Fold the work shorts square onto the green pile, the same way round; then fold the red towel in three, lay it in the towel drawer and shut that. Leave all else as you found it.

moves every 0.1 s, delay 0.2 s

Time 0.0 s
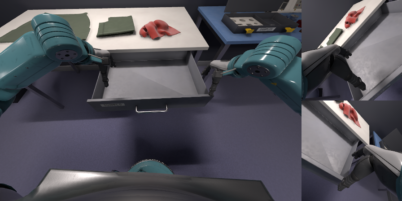C558 R563586325500600500505500600096t515488623i521606624m504606625e618565262 L455580332500600500495500400096t515512623i521394624m504394625e389557284 E503558

hold
E509499
E533495
E566489
E599484
E622481
E632479
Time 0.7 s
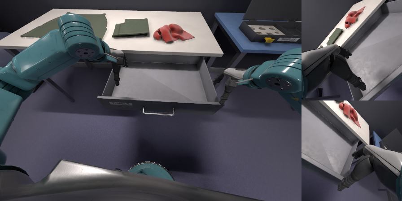C556 R582587308500600500528500596096t515488623i521606624m504606625e622565234 L479580339500600500472500404096t515512623i521394624m504394625e404557307 E516556

E627480
E606483
E573488
hold
hold
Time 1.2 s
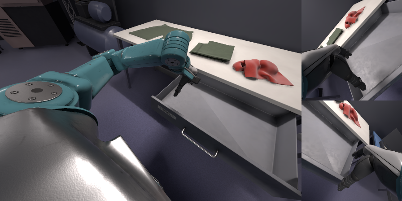C550 R611588244500600500579500562096t515488623i521606624m504606625e600567161 L546582329500600500421500438096t515512623i521394624m504394625e466559347 E552551

hold
hold
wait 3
R500498500 L500498500
R500494500e500490498 L500494500e500499497
R499488500e499481496 L499488500e500496494
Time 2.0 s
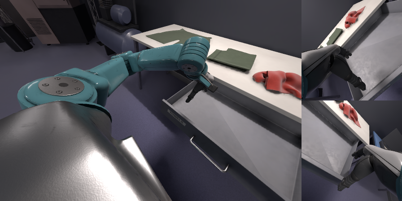C550 R611589237500600500582500557096t515488623i521606624m504606625e596567155 L551582326500600500418500443096t515512623i521394624m504394625e472559349 E555550

R499482499e497475496 L499482499e499491493
R499477499e496473497 L499478499e499486492
R500474500501500499500e496470497 L500474499500500499500e499482492
R500473500e496470498 L500473500e499481493
R500476500500500500500e496473499 L500476500501500500500e499482493
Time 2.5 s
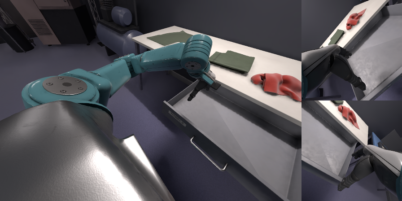C550 R614587239500600500582500557096t515488623i521606624m504606625e598562156 L554581328500600500418500443096t515512623i521394624m504394625e475561348 E555550

R500478500e496475499 L500478500e499481493
R500479500e495475499 L500479500e498481493
R500478500e495474498 L500478500e497481493
R500478500e495474498 L500477500e497480493
R500478500e495474499 L500478500e497480494
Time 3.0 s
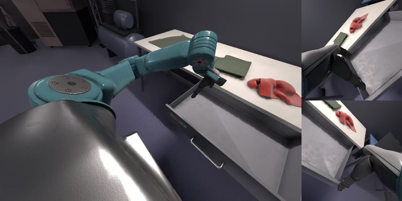C550 R619587243501600500582499557096t515488623i521606624m504606625e601560158 L559581332501600501418501443096t515512623i521394624m504394625e480563347 E555550

R500478500e496475499 L500478500e498480494
R500479500e496476499 L500480500e498481494
R500479500e496476499 L500480500e498482494
R500480500e496476499 L500479500e498481494
R500479500e496476499 L500478500e499481494
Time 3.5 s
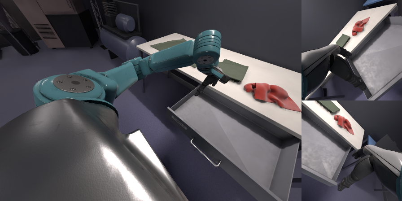C550 R623587245500600500582499557096t515488623i521606624m504606625e602559161 L563581335501600501418501443096t515512623i521394624m504394625e483565347 E555550

R500480500e496476499 L500480501e499482494
R500480500e496477500 L501481500e499482494
R500480501e496476500 L501480500e499482494
R501480500e497475500 L500480500499500500500e500482493
R501482500e497476499 L500482500e499484493
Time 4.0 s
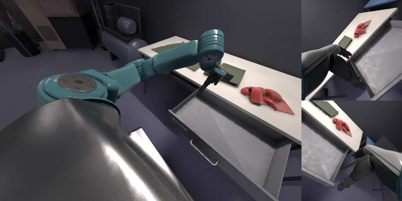C550 R627588248500600500582499557096t515488623i521606624m504606625e604558163 L567582337501600501418501443096t515512623i521394624m504394625e486566347 E555550

R500487500e496479499 L500488500e498487493
R500493500500500501500e498486499 L501493501e500494494
R501498500 Le501501496
L500500500500500501500
hold
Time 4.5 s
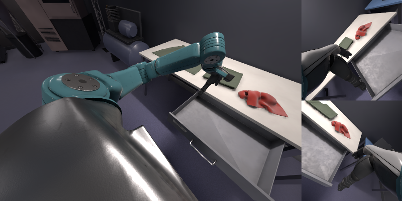C550 R630590250500600500582500557096t515488623i521606624m504606625e605558164 L570584339501600500418500443096t515512623i521394624m504394625e488571345 E555550

L500499500
R499499500
hold
B501503500
B502509501
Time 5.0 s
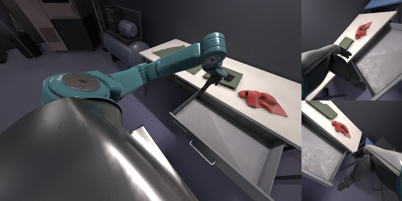C550 R630590250500600500582500557096t515488623i521606624m504606625e605558164 L569584339500600500418500443096t515512623i521394624m504394625e488571345 E555550

B503517502
B504525502
B505532503
B506538504
B507543504
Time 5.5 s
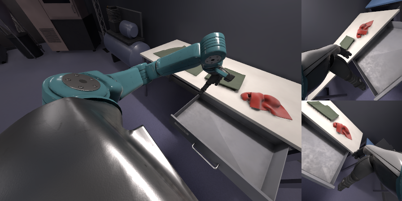C550 R629590250499600500582500557096t515488623i521606624m504606625e604558166 L569584339500600500418500443096t515512623i521394624m504394625e487571347 E555550

B508549505
B509554505
B510559506
B510563506
B510565506
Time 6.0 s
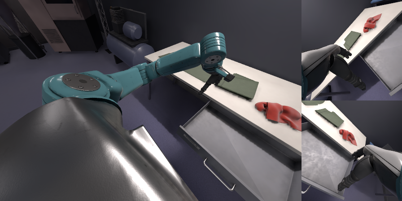C550 R629590250500600500582500557096t515488623i521606624m504606625e604558168 L569584339500600500418500443096t515512623i521394624m504394625e486571348 E555550

B511567506
B511570507
B512571507
B512571507
B511570507
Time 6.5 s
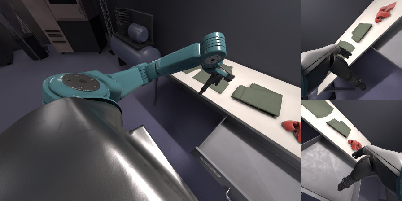C550 R629590250499600500582500557096t515488623i521606624m504606625e604558168 L569584339500600500418500443096t515512623i521394624m504394625e486571349 E555550

B511568507
B511566506
B510563506
B509560506
B509555505
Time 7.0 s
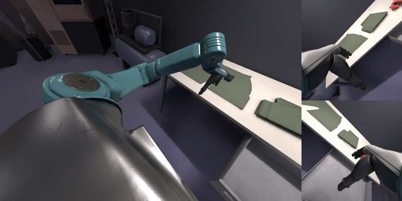C550 R629590250500600500582500557096t515488623i521606624m504606625e604558167 L569584339500600500418500443096t515512623i521394624m504394625e486571348 E555550

B509550505
B508545504
B506539504
B505533503
B504526503
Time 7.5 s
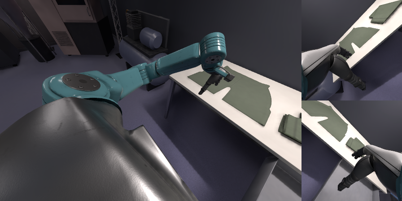C550 R629590250500600500582500557096t515488623i521606624m504606625e604558166 L569584339500600500418500443096t515512623i521394624m504394625e487571346 E555550

B503519502
B502512501
B502505500
B505503500
B511505500
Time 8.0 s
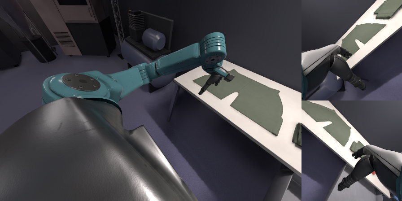C550 R630590250500600500582500557096t515488623i521606624m504606625e606558164 L569584339500600500418500443096t515512623i521394624m504394625e488571345 E555550

B520510500
B528515500
B536519501
B542523501
B548525500
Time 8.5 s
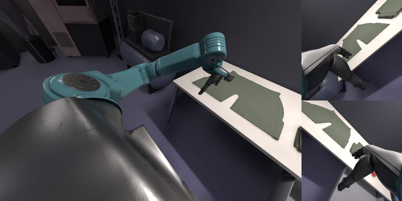C550 R629590250500600500582500557096t515488623i521606624m504606625e607558166 L569584339500600500418500443096t515512623i521394624m504394625e489571348 E555550

B552528500
B556530501
B559531501
B560531500
B561532500
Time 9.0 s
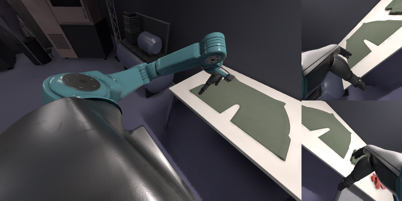C550 R629590250500600500582500557096t515488623i521606624m504606625e607558167 L569584339500600500418500443096t515512623i521394624m504394625e490571349 E555550

B560531500
B558530501
B555529501
B551527500
B546524500
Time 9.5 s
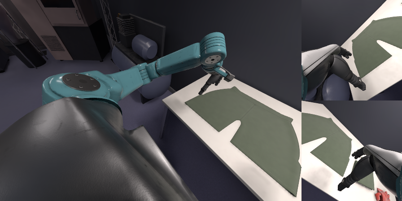C550 R629590250500600500582500557096t515488623i521606624m504606625e607558167 L569584339500600500418499443096t515512623i521394624m504394625e490571348 E555550

B540521501
B534518501
B526514500
B518509500
L499499498 B510505500
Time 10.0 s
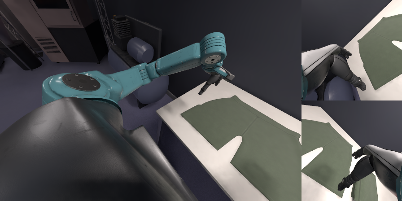C550 R629590250499600500582500557096t515488623i521606624m504606625e606558165 L569584339500600500418499443096t515512623i521394624m504394625e489571346 E555550

hold
hold
hold
hold
hold
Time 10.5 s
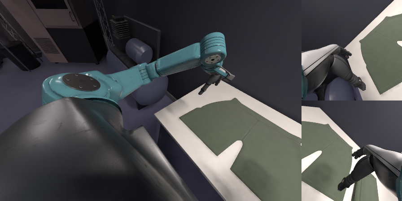C550 R630590250500600500582500557096t515488623i521606624m504606625e605558164 L569584339500600500418500443096t515512623i521394624m504394625e488571345 E555550

E495500
E475501
E444502
E410503
E381504
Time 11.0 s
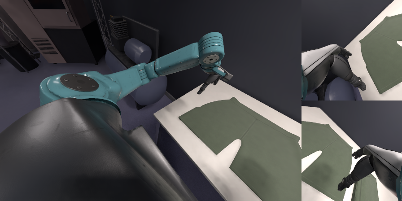C550 R628590257500600500579500562096t515488623i521606624m504606625e609558170 L563584343500600500421500438096t515512623i521394624m504394625e482571344 E552550

E363505
E357505
E364504
E383503
E414503
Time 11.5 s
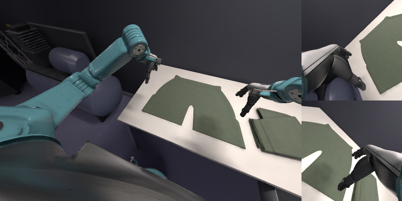C551 R585590331500600500524500597096t515488623i521606624m504606625e623558250 L481583359500600500476500403096t515512623i521394624m504394625e416570310 E514551

E450502
hold
hold
hold
hold
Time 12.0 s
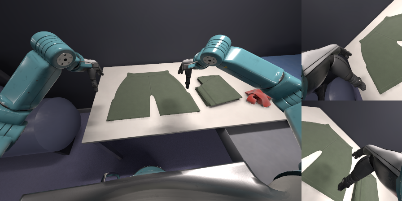C552 R542589355500600500487500599096t515488623i521606624m504606625e607558294 L435583343500600500513500401096t515512623i521394624m504394625e393570274 E492552

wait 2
B500499499
B504497491
B511492476
B518486460
B523481447
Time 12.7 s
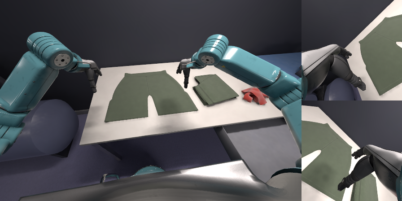C552 R542589356500600500487500599096t515488623i521606624m504606625e608558295 L435583343500600500513500401096t515512623i521394624m504394625e393570274 E492552

B527478438
B530476432
B530476430
B529477432
B526479439
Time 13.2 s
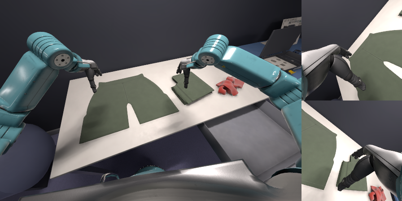C552 R542589355500600500487500599096t515488623i521606624m504606625e607558294 L435583343500600499513499401096t515512623i521394624m504394625e393570273 E492552

B522482449
B517487462
B510492477
hold
hold
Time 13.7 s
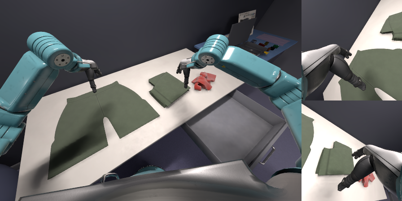C552 R542590355499600500487500599096t515488623i521606624m504606625e607558294 L435583343500600499513499401096t515512623i521394624m504394625e392570273 E492552

hold
hold
hold
hold
hold
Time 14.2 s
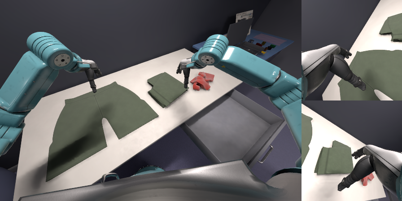C552 R542590355500600500487500599096t515488623i521606624m504606625e607558294 L435583343500600500513500401096t515512623i521394624m504394625e392570273 E492552

R495500498t500501500i500499500 L499500506500499500500t500498500i500501500m500501500
R490499497500499500500t500506502i500496501m500498500 L499500512500498500500t500493502i500504501m500502500
R484498495500498500500t500501501i500499501 L498500519500497500500t500496501i500503501m500501500
R480498493500497500500t500507502i500495502 L498501524500497500500t500496501i500504501m500502500
R477498491500497500500t500514503i500490503m500497501 L497501528500496500500m500505500
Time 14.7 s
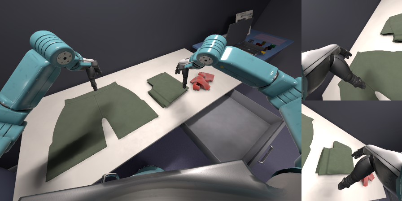C552 R538589354500600500485500599096t515491624i521603625m504605625e605558296 L434583347500600499516499401096t515507624i521397625m504395625e394569276 E492552

R475498491500497500500t500505500i500496500m500495500 L497501530501495500500t500496500i500505500
R475498491500497500500i500501499 L497501531501495500500i500504500m500505500
R474498491500497500500t500497498i500501498m500495499 L497500532501495500500t500496500i500504500m500505500
R474497491500497500500t500501499i500498498m500495500 L497500532501496501500t500496500i500504500m500505500
R474497491500497500500t500504500i500496498m500495500 L497501531501496501500t500496500i500504500m500505500
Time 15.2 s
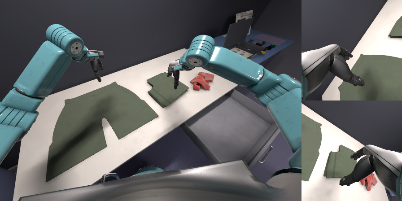C552 R525588350500600500480500598085t515498624i521596627m504599625e597559301 L433584363501600499524499403084t515502625i521404626m504402625e402565283 E492552

R475498491500497500500t500505500i500499499m500495500 L497501531501495500500t500496500i500503500m500505500
R474498491500497500500t500505500i500496500m500495500 L497500531501495500500t500497500i500503500m500505500
R474497491500497500500t500505500i500495500m500495500 L497500531501495500500t500497500i500504500m500505500
R475497491500496500500t500505500i500495500m500495500 L497500531501495500500t500497500m500505500
R476498491500497500500t500505500i500495500m500495500 L497501530501496500500t500497500i500504500m500505500
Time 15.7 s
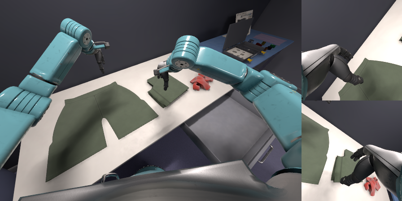C552 R512587345500600500475500597071t515504624i521590625m504591625e587559306 L431584379500600499532499405072t516497625i521410626m504410625e413558291 E492552

R479498492500497500500t500505500i500495500m500495500 L497500528501496501500t500497500i500504500m500505500
R482498494m500495500 L498500523501497501500t500497500i500504500m500504500
R487499496500498500500t500506500i500496500m500498500 L499500516501497500500t500497500i500504500
R493500497t500501500i500499500m500498500 L499500508t500497500
R498500499 Li500501500m500501500
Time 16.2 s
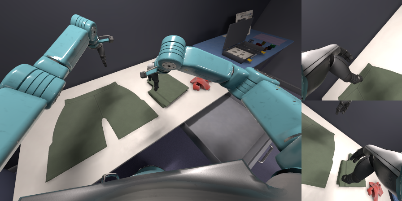C552 R502586341500600500470500595057t515511624i521583625m504584625e579558309 L430584391500600499538499407061t516492625i521416626m504416625e428546297 E492552

L500500501t500491500i500505500m500504500
Lt499500500i500500499m499500500
R500500500 Lt500494500i500504500m500502500
Lt500502500i500497500m500498500
R500501500 L500502500i500498500
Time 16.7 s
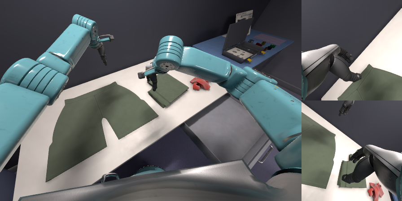C552 R501586341500600500470500595057t515511624i521582625m504583625e579558310 L430584392500600500538500408054t515488625i521419625m504418625e430545298 E492552

R500506500e501502502 L500507500e499508501
R500512501e502505504 L500513501e497518502
R500518501499500500500e503510506 L500519501e495527503
R500523501e503513506 L499523501e494532503
R500526500e503515506 L499526500e495534503
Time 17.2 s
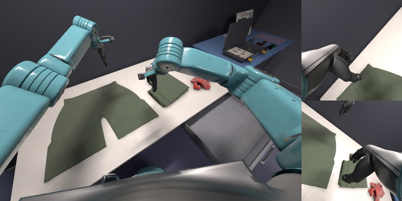C552 R501586340500600500470500595057t515511624i521582625m504583625e580557310 L430585391500600500538500408056t515488625i521417625m504417625e429548297 E492552

R500524500e502516506 L500525500499500500500e496531503
R500523500e501518506 L501523500e495531504
R500522500e501519507 L500523500e495532504
R500522501e501519506 L500523500e495533503
R500520500e500519507 L500520501e495530504
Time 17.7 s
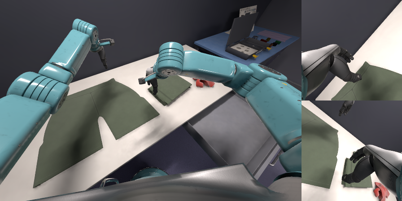C552 R502588336500600499470501595057t515511624i521582625m504583625e581555309 L431587387500600499539499408056t515489625i521417625m504417625e426554295 E492552

R500521500e500520507 L500521500e495531504
R500522500e500520507 L500522500e496532504
R500521500e500519507 L500522500e496531504
R500521500e500519508 L500521500e496530504
R500521500e500520508 L500521500e497530504
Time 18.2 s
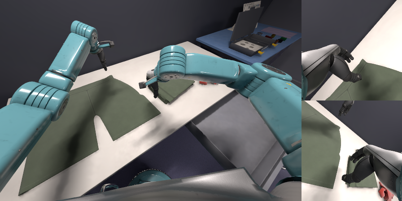C552 R502588332500600499470501595057t515511624i521582625m504583625e582553308 L431587383500600499539499408056t515489625i521417625m504417625e425559292 E492552

R500521500e500520508 L500521500e497530504
R500520500e500519508 L500520500e497530505
R500521500e500520508 L500521500e498531505
R500520500e499520509 L500520500e498531505
R500520500e499520509 L500519500e498532505
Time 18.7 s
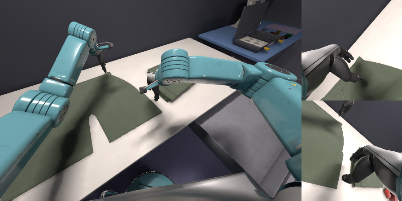C552 R503587327500600499470501595057t515511624i521582625m504583625e583552306 L432587378500600499538499408056t515489625i521417625m504417625e424564289 E492552

R500518499e499518510 L500517500e499531506
R500514499e499515510 L500513499500500500500e500528506
R500508500e499508506 L500507499e501519504
R500502500e500501503 L500501499e502508501
R500500499501500500500
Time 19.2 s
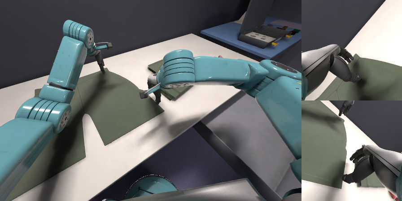C552 R504584321500600499470501595057t515511624i521582625m504583625e583549305 L433583372501600500538500408056t515489625i521417625m504417625e424567286 E492552

hold
hold
hold
R500502499499499500500 L499503505
R500503499499497500500 L497505511501500500500
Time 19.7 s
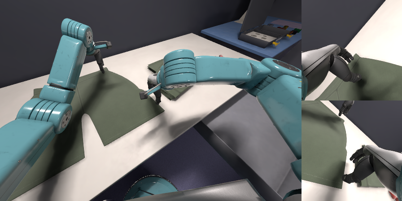C552 R504584321500600500470500595057t515511624i521582625m504583625e583549305 L433583372500600500538500408056t515489625i521417625m504417625e425567286 E492552

R501506498500495500500 L496509516501499501500
R501510497500493500500 L495512519
R500514497500492500500 L494515519500498500500
R500516498500492500500 L494518518
R500517499500493500500 L495519514
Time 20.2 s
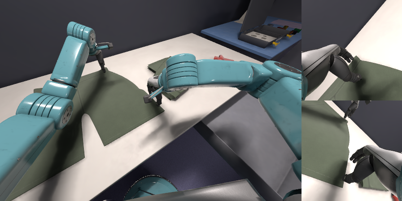C552 R504588319500600500461500592057t515511624i521582625m504583625e586551304 L431588380500600500540500408056t515489625i521417625m504417625e428562289 E492552

R500517500500495500500 L495519510501499500500
R500516500 L497516506
R500514500 L498513503
R500508500500500501500 L499508501
hold
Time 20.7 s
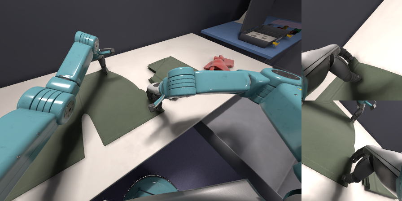C552 R504596319501600500454500589057t515511624i521582625m504583625e588555302 L429596384500600500541500409056t515489625i521417625m504417625e430560290 E492552

hold
hold
R500502500 L500502500
R500504500 L500504500
hold
hold
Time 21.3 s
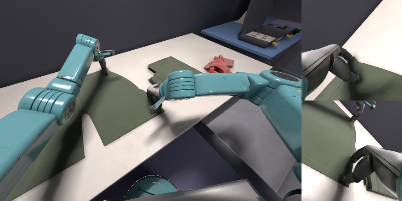C552 R504597319500600500454500589057t515511624i521582625m504583625e589556302 L429597384500600501541500409056t515489625i521417625m504417625e430560290 E492552

hold
R500502500 L500503500
R500503500 L500504500
hold
Lt500501499
hold
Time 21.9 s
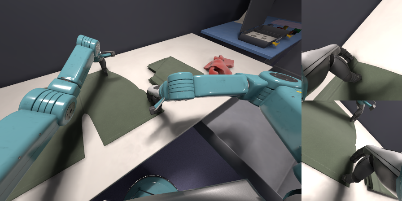C552 R504598319500600500454500589057t515511624i521582625m504583625e589557302 L429598385500600501541501409057t515489624i521417625m504417625e430561290 E492552

hold
R500502501t500503500i500498500m500499500 L500503499500500501500t500497500i500502500m500501500
R499502502501500500500t501511500i500493500m500497500 L501502498501500501500t500490500i500506500m500503500
R499501503t501521498i500487499m500493499 L501502497t501480498i500513499m500506499
R499502502501500500500t502530494i500481497m500489498 Lt502471494i500519497m500510498
R499502503t502525493i500483496m500488498 L500502498t502473493i500517496m500511498
R499501503t501511497i500490498m500491499 L501502498t501485496i500511498m500509499
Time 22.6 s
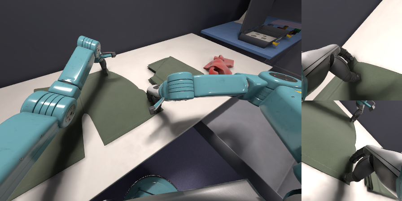C552 R504598320500600501454499589036t516524624i521573625m504578625e589557302 L429598384499600502541502409039t515478623i521426625m504421624e429563289 E492552

R499500502t499498501i500497500m500495500 L502501498t500499501i500503500m500506500
R499500502t499494503i500500501m500498501 L502501498t500505503i500499502m500503501
R499500502t499492503i500503501m500500501 L501501497t499508503i500497501m500500501
R499500503t499490503i500506502m500501501 L501501497t499511503i500495502m500499501
R498500503t499488503i500507502m500502501 L501501498t499512503i500493502m500499502
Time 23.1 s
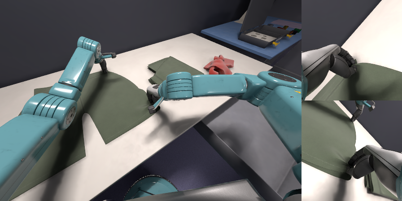C552 R503598321500600501454499589012t516537621i521562623m504567624e588557302 L429598383499600502541503409013t516462621i521438623m504432624e429565288 E492552

Rt499492502i500504502m500500501 L501501498t499507502i500496501m500500501
R499501502t499494501 L501502498i500498501m500502501
R499501502t500499501i500499500m500498500 L501503497t500500501i500502500
R499501502t500504500i500498500 Lt501497500i500501500m500501500
R499502502t501513497i500493498m500497499 L500503497t501487497i500507498m500504498
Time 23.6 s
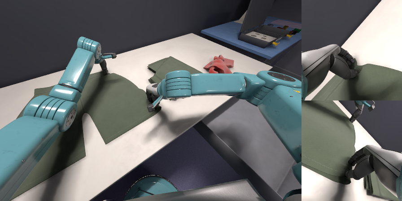C552 R502598322500600501454499589025t515527624i521567625m504568625e588556303 L430598382499600503541503409026t515473624i521432625m504431625e428567288 E492552

R499502503t502522493i500487496m500493498 L501503497t502478493i500513496m500508497
R498501503t503525490i499484494m500491497 Lt503475490i500516495m500509497
L501501498m500507498
R499500502t502514494i499489496m500495498 L501501498t502486494i499511496m500505499
R499500502 L501502498i499512496m500504499
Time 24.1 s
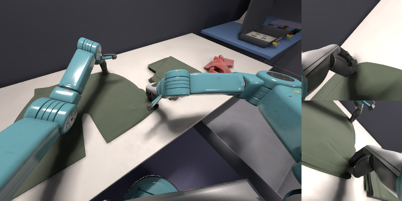C552 R502598323500600501454499589001t516543620i521558623m504560623e587556303 L430598380499600502541503409001t516456620i521441623m504439623e428568287 E492552

R499500502t502515494i500488496m500495499 L501502498t502486494i499513495m500505499
R499501502i500487496m500495499 L501502497t502486494i499514495
R499501502t502516493i500486495m500494498 Lt502485494i499515495m501505499
R499501502t502517493i500485495m500494498 L501502498m501506498
R499501503m500494498 L501503498t502484493i499516494
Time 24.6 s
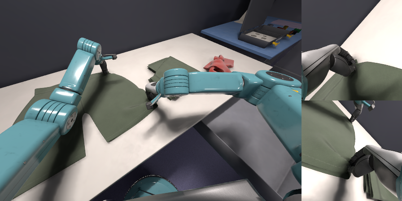C552 R501598324499600501454499589000t516543621i520558624m504559624e587556303 L431598379499600502541503409000t516455620i521440624m504441623e428569286 E492552

Rt502518492i499485494m501493498 Li499517494m500507498
Rt502519491i498484493 L500503499t502483492
Rm501493497
Rm500493497 Lt502482491i498517493m500507497
Lt502481491
